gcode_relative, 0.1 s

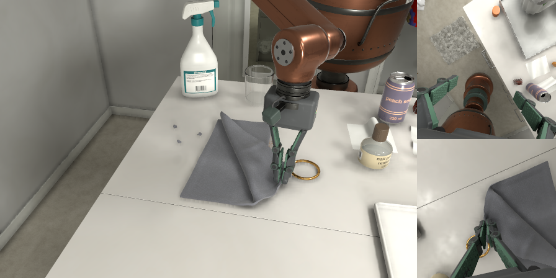R 502 -708 27, 6 -8 -99, -79 -61 0, 4. L 511 -1 272, 0 0 -100, 0 -100 0, 138. Camera 970 -1164 571, -70 42 -58, 52 85 -2

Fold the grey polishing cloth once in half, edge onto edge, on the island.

T1 G91 G1 X-3.0 Y-7.2 Z15.7 A-0.2 B-0.3 C1.5 S0.0
